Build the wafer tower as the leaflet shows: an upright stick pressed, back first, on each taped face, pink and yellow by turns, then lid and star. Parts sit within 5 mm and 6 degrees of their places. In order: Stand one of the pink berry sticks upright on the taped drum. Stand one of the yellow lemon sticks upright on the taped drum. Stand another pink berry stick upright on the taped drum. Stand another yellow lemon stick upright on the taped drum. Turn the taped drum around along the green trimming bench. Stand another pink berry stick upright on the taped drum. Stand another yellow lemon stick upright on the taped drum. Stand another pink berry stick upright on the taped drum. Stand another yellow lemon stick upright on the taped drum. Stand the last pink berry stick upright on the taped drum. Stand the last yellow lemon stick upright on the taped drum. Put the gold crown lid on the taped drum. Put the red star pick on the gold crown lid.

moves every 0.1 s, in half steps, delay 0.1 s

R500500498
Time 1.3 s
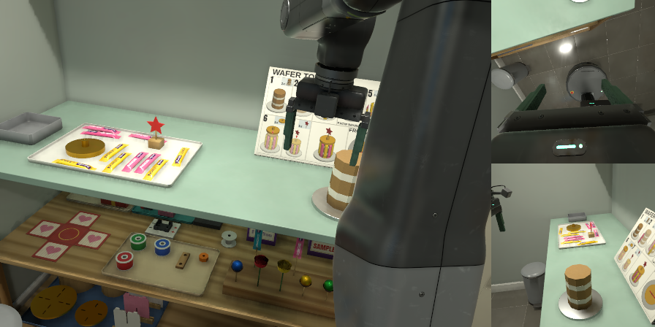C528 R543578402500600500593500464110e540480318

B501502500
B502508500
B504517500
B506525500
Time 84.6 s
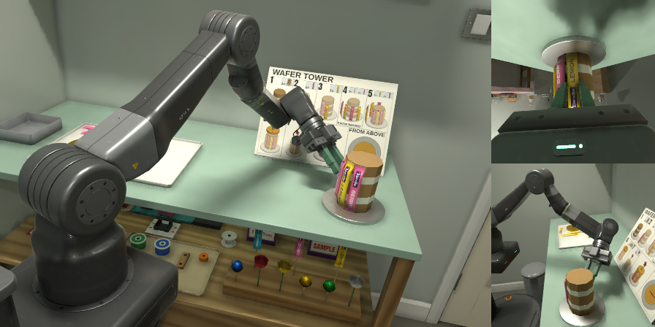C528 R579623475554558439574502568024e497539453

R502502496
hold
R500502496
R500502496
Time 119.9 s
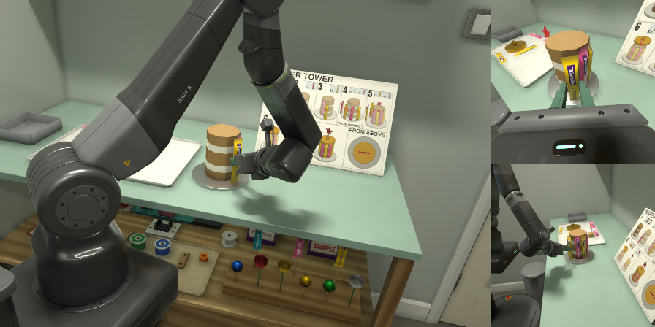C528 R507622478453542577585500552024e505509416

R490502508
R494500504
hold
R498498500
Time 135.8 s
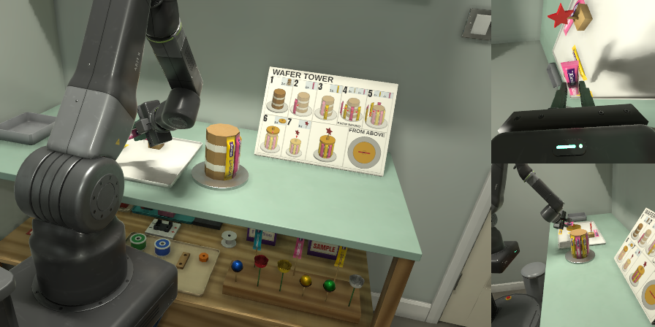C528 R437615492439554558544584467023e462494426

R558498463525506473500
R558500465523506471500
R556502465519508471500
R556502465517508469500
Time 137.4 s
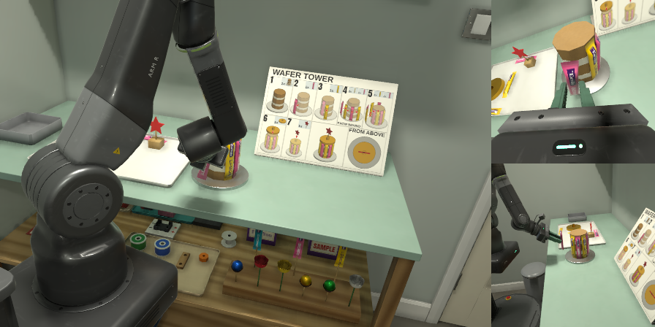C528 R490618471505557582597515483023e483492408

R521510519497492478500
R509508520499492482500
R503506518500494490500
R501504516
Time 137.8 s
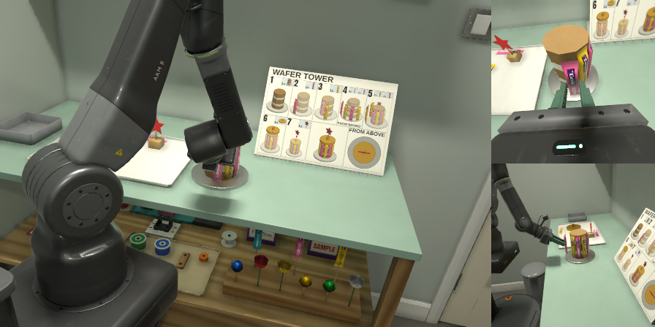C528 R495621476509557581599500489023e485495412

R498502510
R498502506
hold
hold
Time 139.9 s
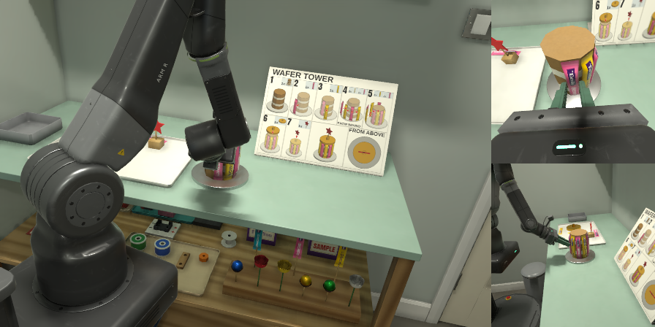C528 R494623480510557581599500487023e485497416

R498502502
R498504502
R500506502
R500508502
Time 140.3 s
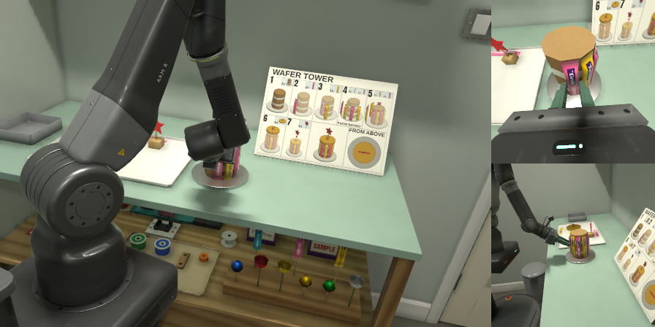C528 R494623481511557582599500487023e485497416

R500508504
R500508504498502500515
R500508506498502500507
hold
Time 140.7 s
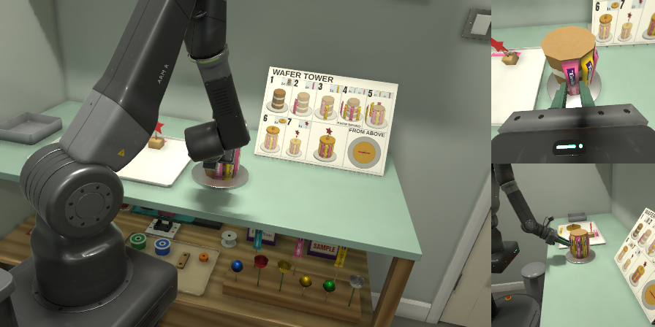C528 R494623481511556582599500487023e486497417

R498506506
R498500502
hold
hold
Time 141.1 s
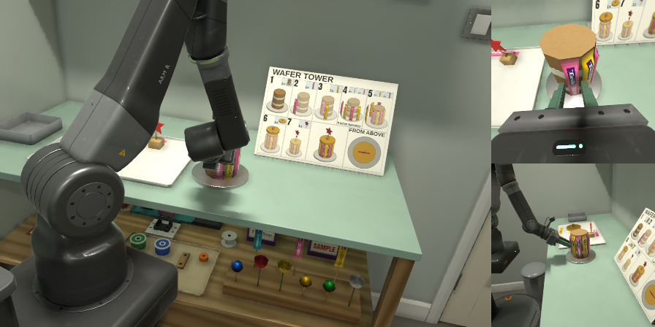C528 R494624482511557581599500486030e486498417

hold
R498498492
R499496484
R499492476
R497488472
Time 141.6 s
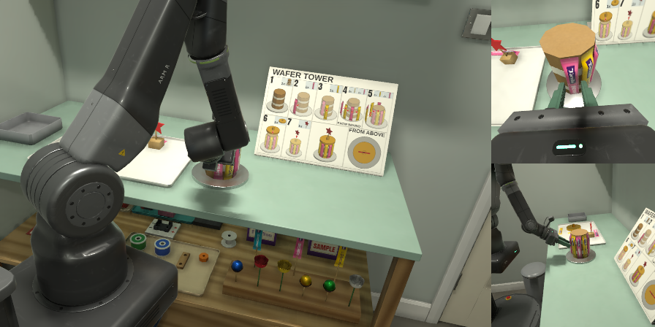C528 R494623479511557581599500486030e486497415

R493476476504498508500
R485460487511498516503
R468450494513496521500
R450450496511490527500
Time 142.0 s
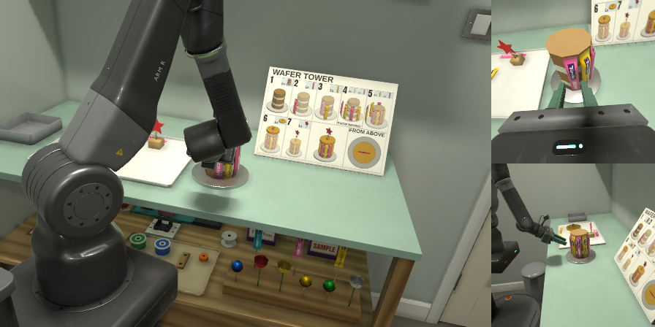C528 R492617476506553584599509488030e481492409

R438458501507484530500
R432468505502480532500
R430478507497478530500
R430486509495476528500
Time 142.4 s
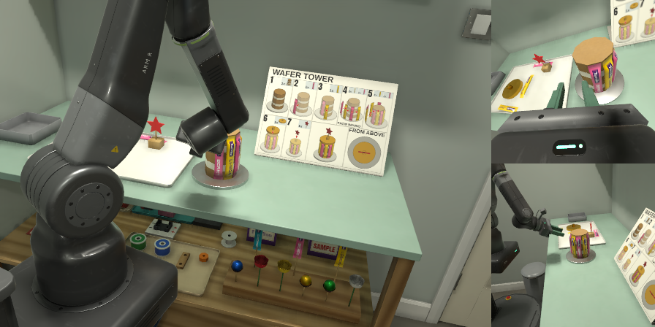C528 R478608476483549585595531500033e473488406

R433490513491474528500
R435494513487474527500
R437496513485474523500
R441498513483474521500
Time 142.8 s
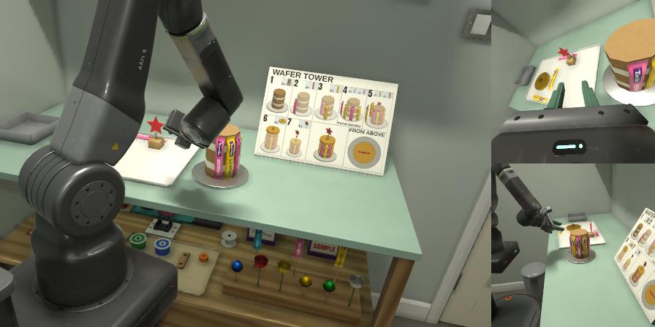C528 R462607479455550574584552516033e469488410

R443500515481474517500
R445502517479472515500
R447502519475474513500
R449502518472476509500
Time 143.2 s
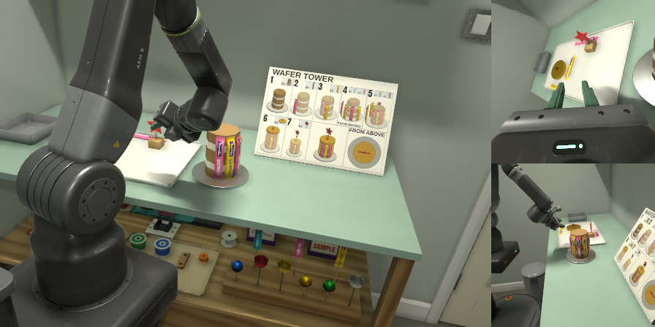C528 R451607483437553557574564521033e465490416

R449506518472476505500
R449510518472476503500
R453512520470478499500
R455514520470480495500
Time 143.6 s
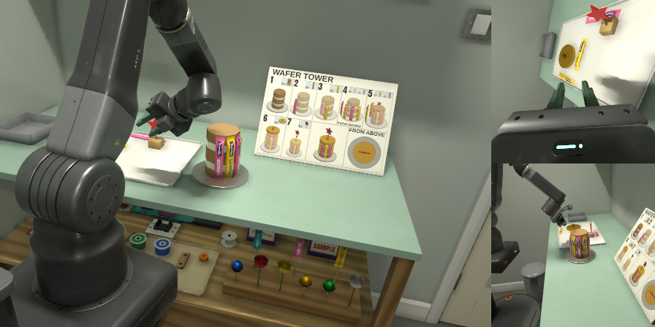C528 R440609487427561532568571519033e460493425

R457512522470482491500
R457512524469484487500
R459514526469486483500
R461514528469488481500
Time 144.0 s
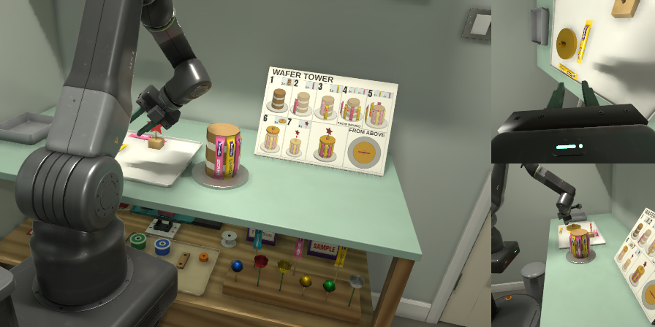C528 R430613493431572503572568510033e451498434

R463516530471492477500
R465516532475494473500
R469518531477498471500
R473518531479500471500
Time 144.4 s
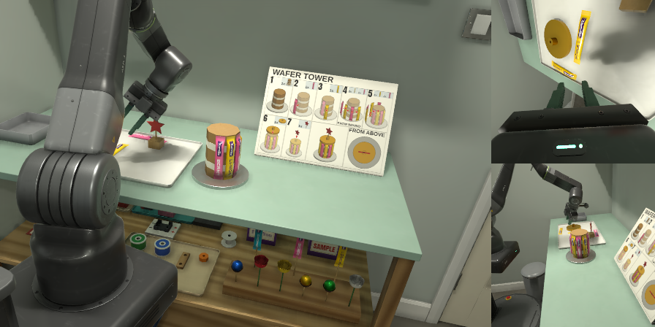C528 R423616500444582486583556502033e442504442

R476518533480502469500
R476518535482506467500
R478518533486508467500
R479518529488508467500
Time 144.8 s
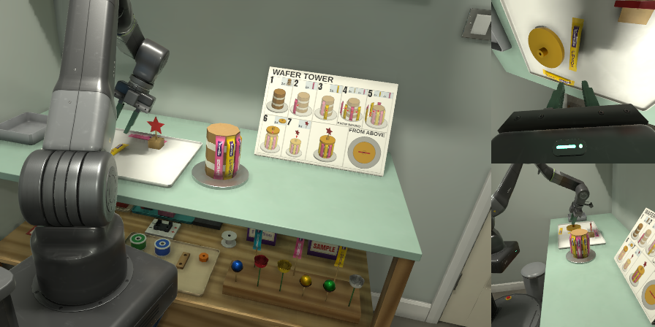C528 R417620508465590474594534493033e432511449

R481518529490510466500
R483520531494512466500
R487520529496512468500
R489522523497510472500
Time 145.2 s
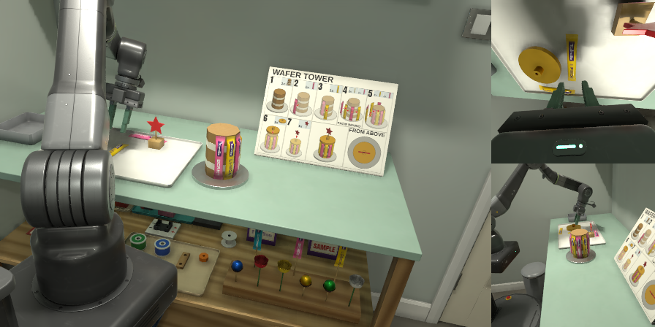C528 R413625515487594470598508483033e423520455

R491524516499508480500
R495524514499506488500
R496514508500502494500
R498506502
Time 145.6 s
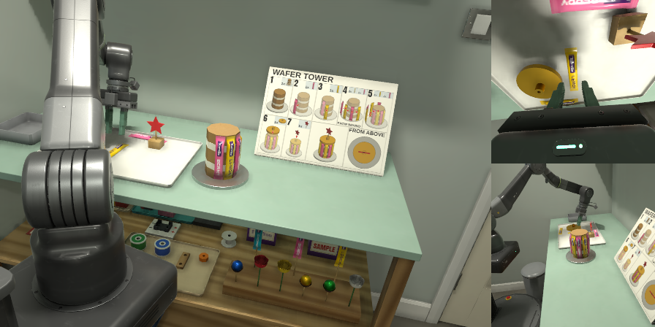C528 R411630519498595468597495478033e418526459

hold
R502500498
hold
hold
hold
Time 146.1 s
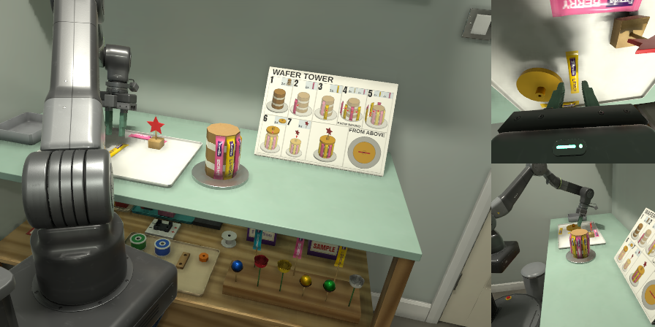C528 R411631519499595469597494478033e418526459

hold
R502496496
R504496496
hold
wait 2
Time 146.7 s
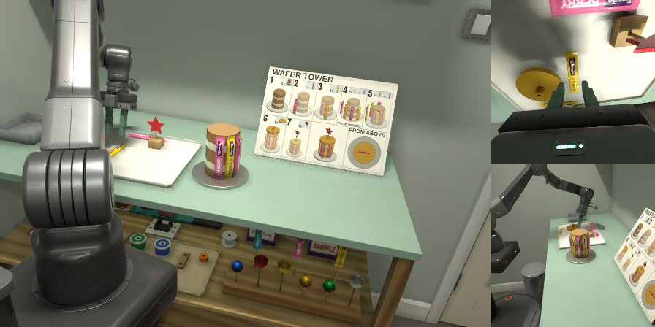C528 R411631519498595469597494478033e419526459

R502522492500502498500
R503542488500504498500
R501544488
R501530488
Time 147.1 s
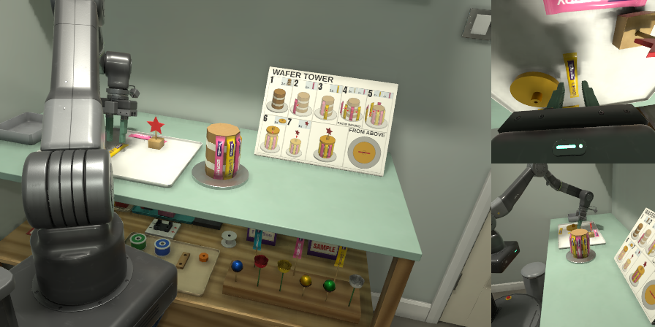C528 R412638518499595468597493476033e418528460

R500520490
R500512494
R500506496
hold
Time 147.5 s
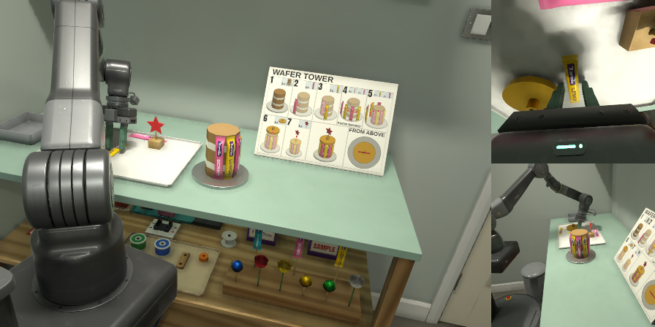C528 R411641516499595468597493476033e417529461

hold
R502498498500500500485
hold
hold
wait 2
